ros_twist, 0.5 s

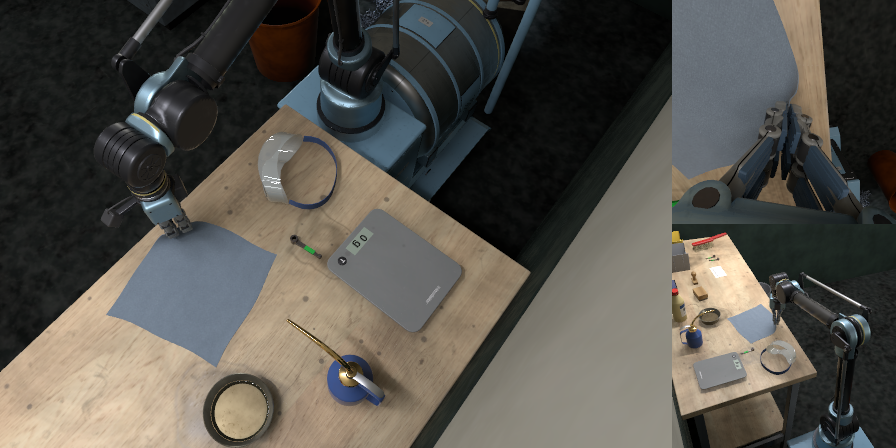R 879 53 944, 0 0 -100, -41 -91 0, 2. Camera 1010 558 1858, -33 -26 -91, -63 77 0

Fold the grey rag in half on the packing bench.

twist: {linear: {x: 0.011, y: 0.022, z: 0.013}, angular: {x: -0.01, y: 0.01, z: 0.12}}
gripper: {position: 0.000}
